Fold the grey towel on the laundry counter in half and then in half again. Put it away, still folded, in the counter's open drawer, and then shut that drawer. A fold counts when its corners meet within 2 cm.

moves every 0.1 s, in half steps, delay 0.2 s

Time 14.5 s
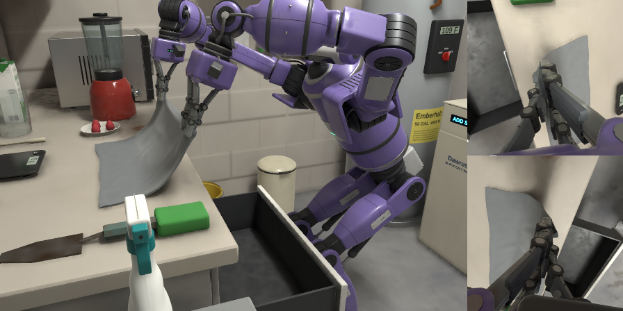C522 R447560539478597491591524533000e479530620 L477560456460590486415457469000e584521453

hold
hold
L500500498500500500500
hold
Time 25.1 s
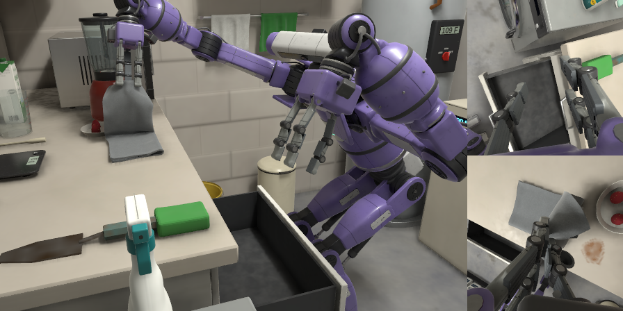C522 R421557536500594465459532585002e476539607 L532570418462588473414455476056e615576434

R508576442506498496500
R510578445506498494500
R510574447506498494500
R509564457
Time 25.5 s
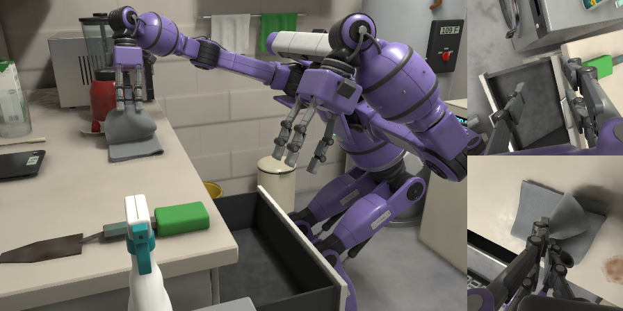C522 R423574522504595470459529586002e475546597 L533570418462588473414455476056e615576434

R508550468
R510544477
R512540477500500500512
R510524479
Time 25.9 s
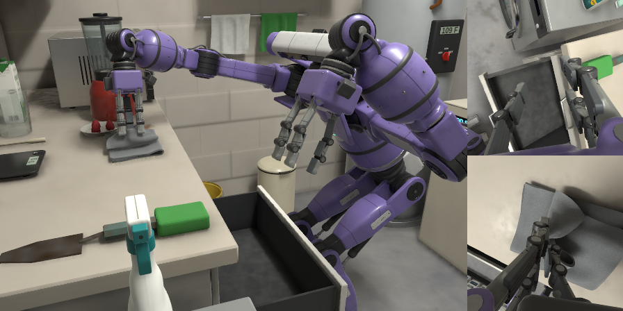C522 R425587513505596472459527587002e474552592 L533570418462588473414455476056e615576434

R507502482500500500532
R507490484
R509490483500500500540
R509494481500500500537
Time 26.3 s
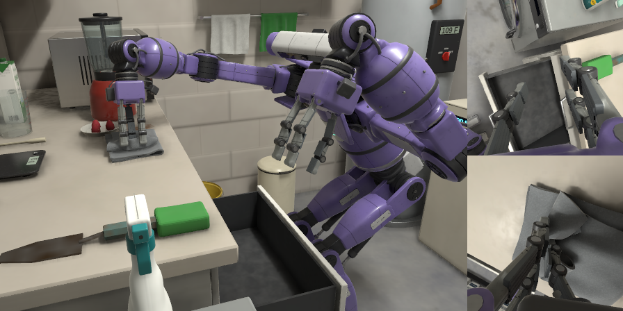C522 R427590509505596473459527587011e474553589 L533570418461588473414455476056e615576434

R509494481500500500522
R505484488
R502470498
R500448504
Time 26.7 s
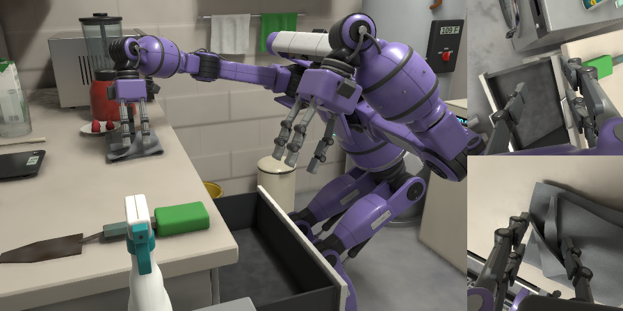C522 R429589505505596473459527587056e476552586 L533570418462588473414455476056e615576434

R498436506
R498454504
hold
hold
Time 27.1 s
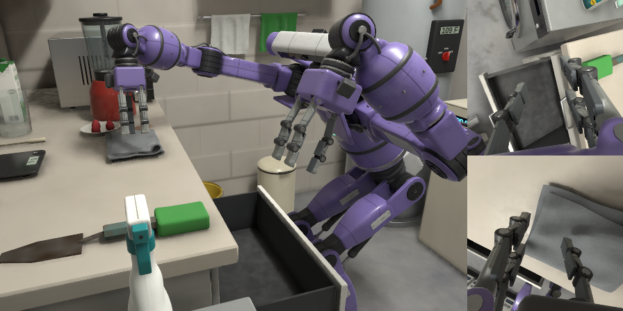C522 R429578506505596472459527587056e479546582 L533570418461588473414455476056e615576434

hold
R502502498504536494500
R502502496509570489504
R502502496509582489500
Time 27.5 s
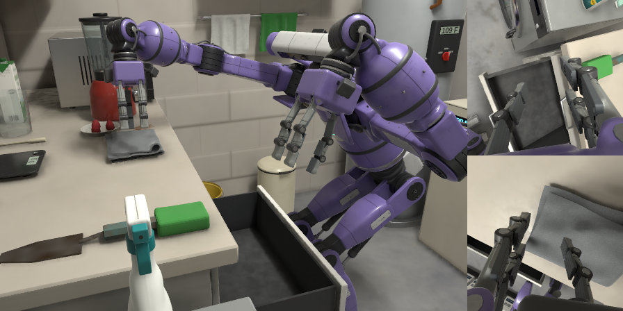C522 R428577506505596473462527588056e479545582 L532570418462588473414455476056e615576434

R502502496511584489506
R502502496511584487500
R502502494509582489504
R502504494507582492500
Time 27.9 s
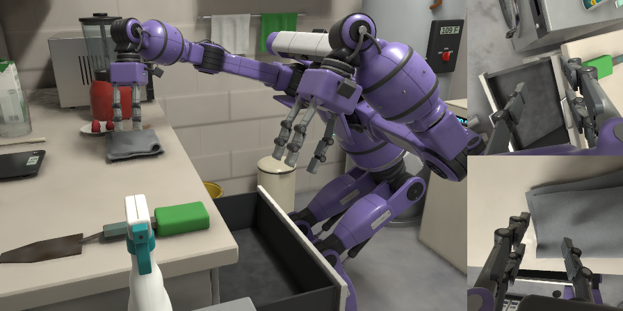C522 R429578505499598479523520595063e481544579 L533570418462588473414455476056e615576434

R502504496504584494500e508484495
R502502496504584496500
R502500496504584498504
R502504494502584498500
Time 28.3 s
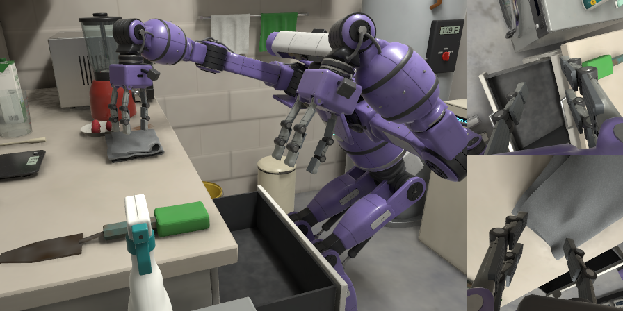C522 R429578504494599486576514563064e483541576 L533570418462588473414455476056e615576434

R502504494502584498500
R504504494500584500500
R505502492498584506504
R502504494495584508500
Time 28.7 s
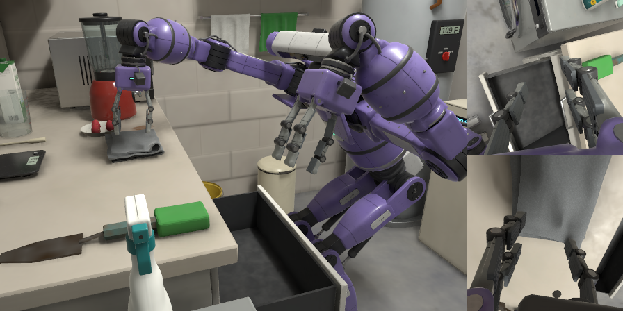C522 R430579503489599494599511506068e486540572 L532570418462588473414455476056e615576434

R502504494495584508500
R502504494495584508500
R505504492495584510504
R505504492495584510500
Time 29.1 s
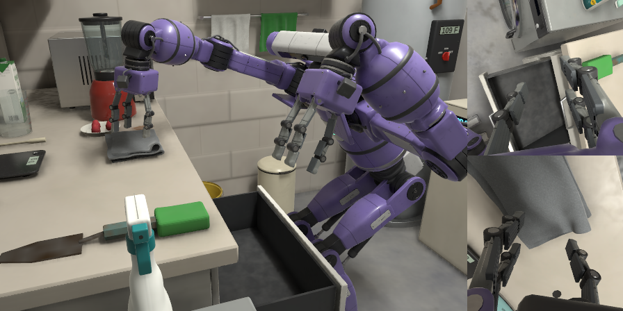C522 R431580502482598501582516445072e488540568 L533570418462588473414455476056e615576434

R504504494495578508500
R502502496498548506500
R500500498500516502500
hold
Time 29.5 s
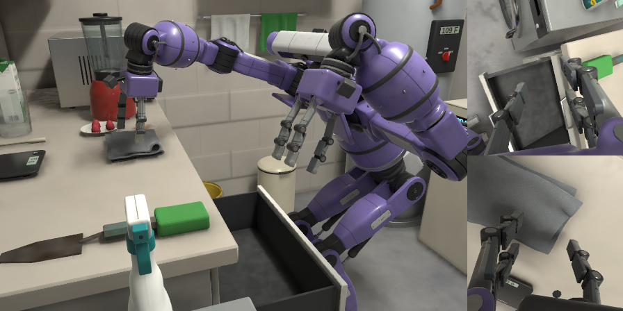C522 R432581500479597510537517408076e492541561 L533570418462588473414455476056e615576434

hold
R522508506
R545512511
R555516520
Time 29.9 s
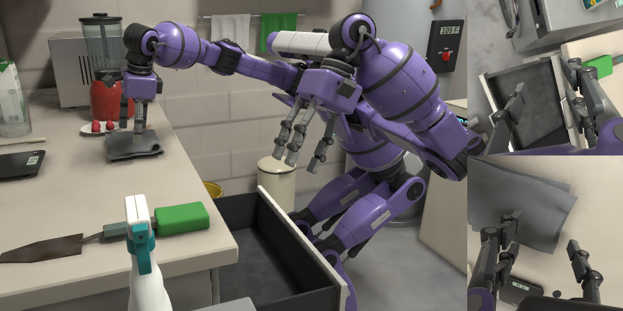C522 R432581500479597510534517408076e491540563 L533570418461588474414455476056e615576434

R547528517
R531542516
R515538519
R504524524
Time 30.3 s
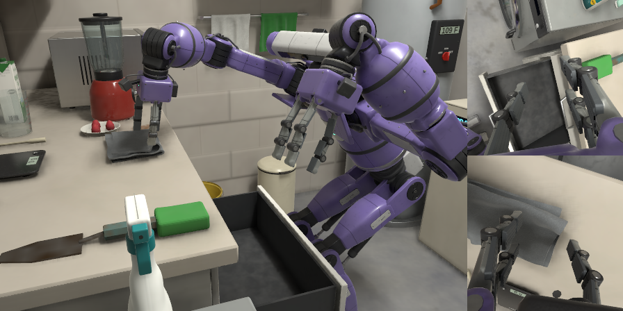C522 R442586504478597510534517408076e484539577 L533570418461588474414455476056e615576434

R502510524
R500502522
R499496508
R499490490
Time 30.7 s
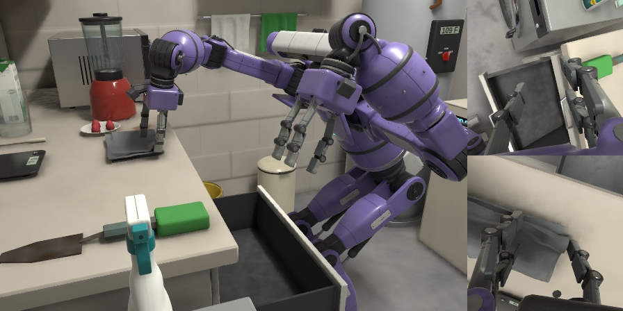C522 R444590509479597510534517408076e481539583 L533570418461588474414455476056e615576434

R490470473
R478454466
R460464471
R444482476
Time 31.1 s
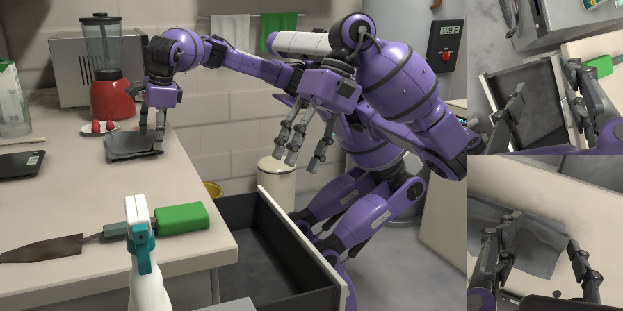C522 R442586506479597510534517408076e484538576 L532570418462588473414455476056e615576434

R443494484
R468500492
R490500497
hold
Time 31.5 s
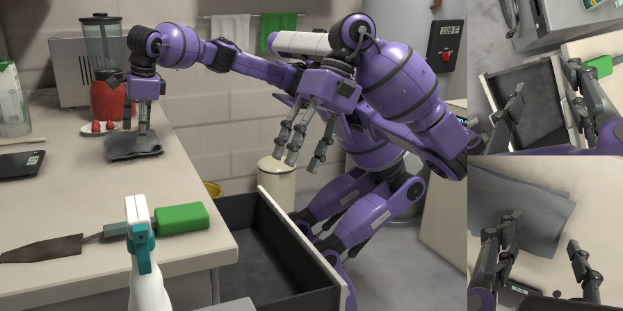C522 R432582501480597510534517408076e491542562 L532570417462588473414455476056e615576434

hold
R500528500500500502486
R500554500
R498558502
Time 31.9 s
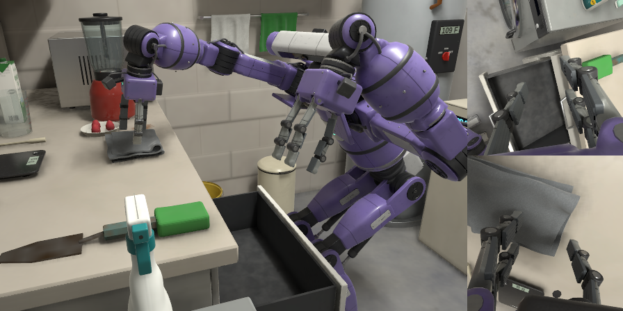C522 R431582501479597510534517408076e490542564 L533570418461588473414455476056e615576434

R500544500
R500530498
R500522500500500498479
R497512508
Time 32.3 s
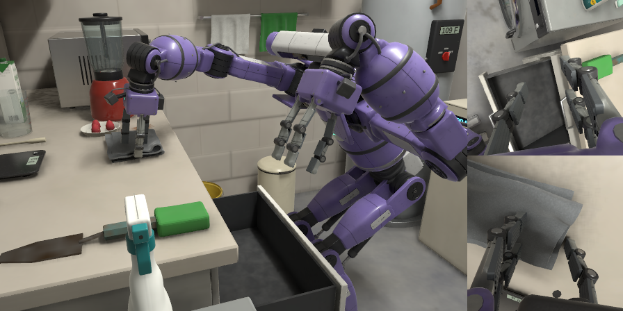C522 R431593501478597510534517408062e486546567 L533570418461588474414455476056e615576434

R495508516498500500490
R493508518498500500490
R490508521498500500490
R490508521498500500490
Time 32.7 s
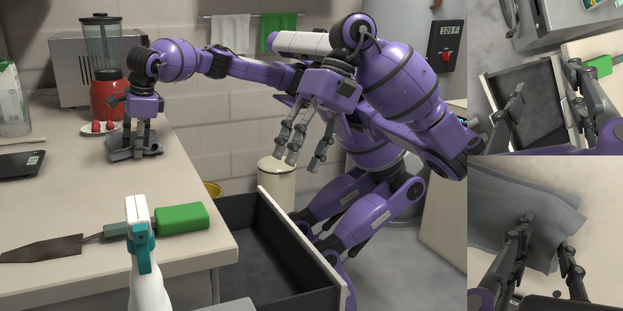C522 R430594504478597511534518408041e484545570 L533570418461588473414455476056e615576434

R490506521
R493508512500500498490
R496508504500500500490
R498506500500500500490
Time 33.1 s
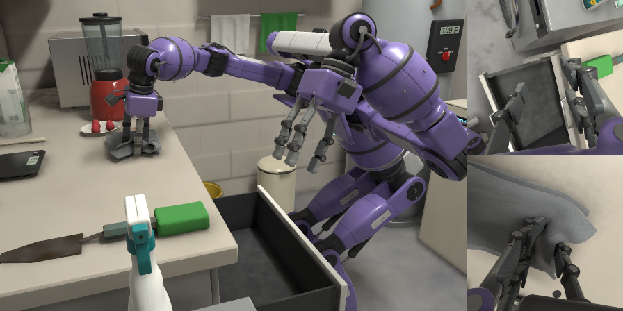C522 R429594508479597510534517408029e482545574 L533570418461588473414455476056e615576434

hold
R498508502500500500490
R496508502500500500490
R496508502500500500490
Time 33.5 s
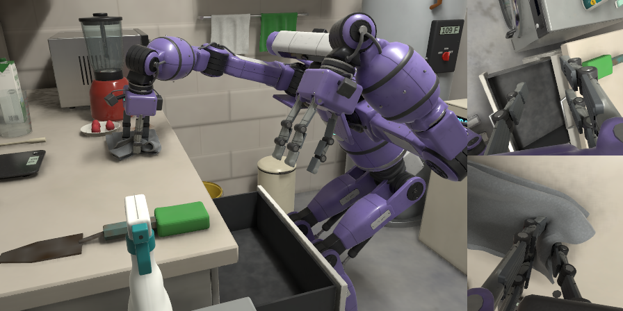C522 R429594508479597510534517408022e482545574 L533570418461588473414455476056e615576434

R498508500498500500490
R498510500498500502492
R496510502500500502492
R496510502500500500492
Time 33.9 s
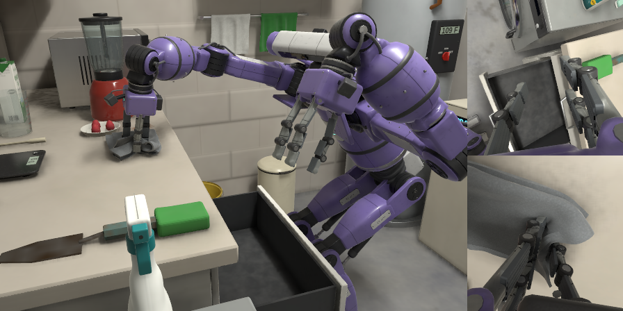C522 R429594508479597510534517408015e482545575 L533570418461588473414455476056e615576434

hold
R496510502500498500493
R496506504500498502495
R493478508500500502495
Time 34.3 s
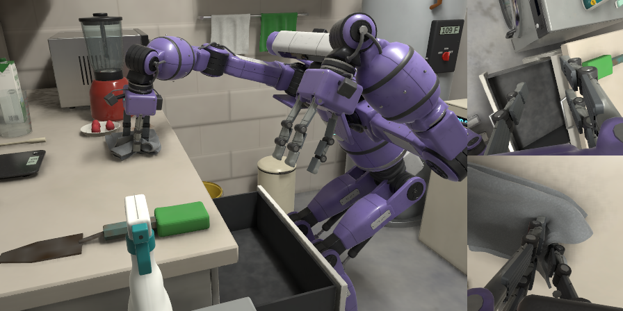C522 R429594508479597510534517407010e482545574 L533570418461588473414455476056e615576434

R493444516498500500495
R497416520492498501500
R500404526486496503500
R502400532478494502500
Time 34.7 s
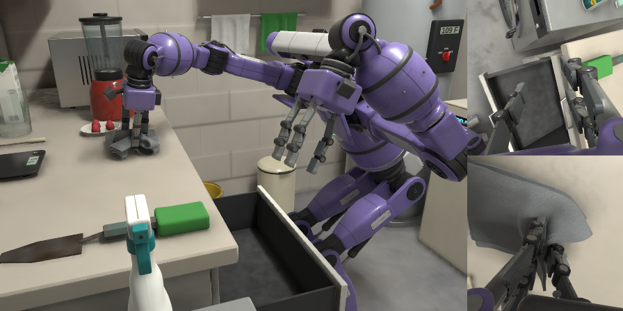C522 R428586510479597509534516407009e483540577 L532570417462588474414455476056e615576434

R504398534474494502500
R510396531470494504500
R518400523472488504500
R529426512484466505500
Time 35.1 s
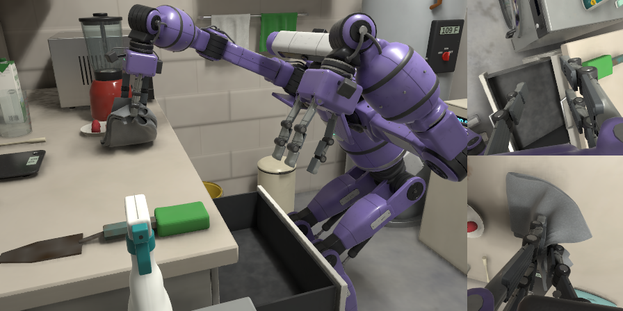C522 R429564517476597492537501407009e481530594 L532570418461588474414455476056e615576434

R538456497499446508500
R545482481511434509500
R550494473515428511500
R554502470515428511500
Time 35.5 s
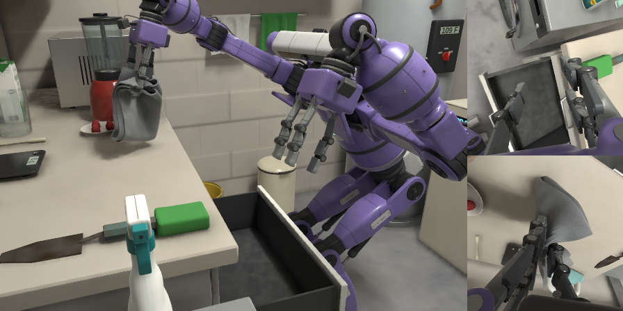C522 R436550518476594477562497422009e482527602 L533570418461588474414455476056e615576434

R556504470513428511500e505494490
R556504470513428513500e503500492
R558504470511426513500e501502490
R558504468511426513500
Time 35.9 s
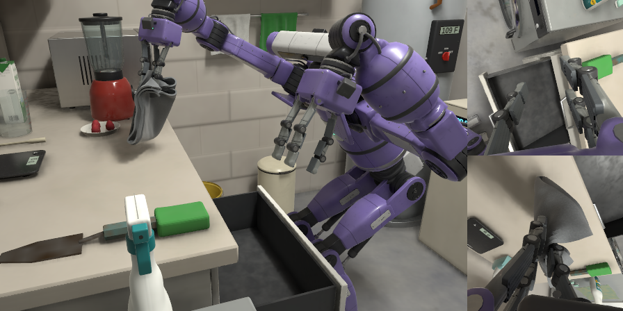C522 R447550512480595476593510465008e482527600 L533570418462588473414455476056e615576434

R558504468511428513500
R560504466509428513500
R562506466509428515500
R560504468507428517500
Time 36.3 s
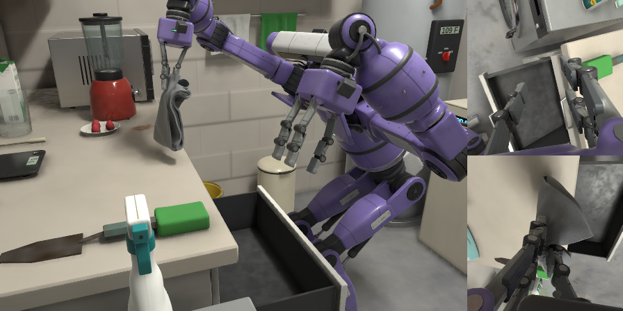C522 R460551505484595474596521519008e483527596 L533570418461588473414455476056e615576434

R556504470507426517500
R558504468505426516500
R560504466505428516500
R562504466505428516500
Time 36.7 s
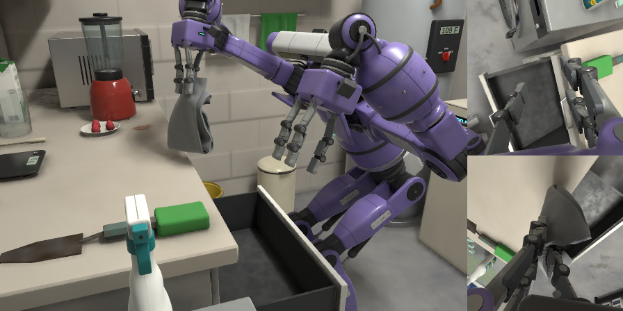C522 R472552499487595472573528562008e483528593 L533570418461588473414455476056e615576434

R562504466505428516500
R562504466505428516500
R562504466505428516500e514496465
R562506466505428516500e515500463
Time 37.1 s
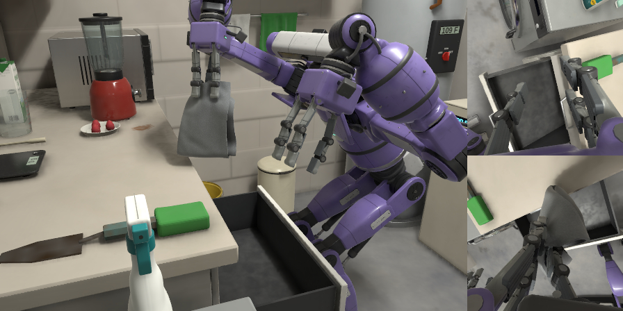C522 R487553490492595469520532593007e485530585 L533570418462588473414455476056e615576434

R558504468505432516500e515504461
R535502480503456510500e510502475
hold
hold
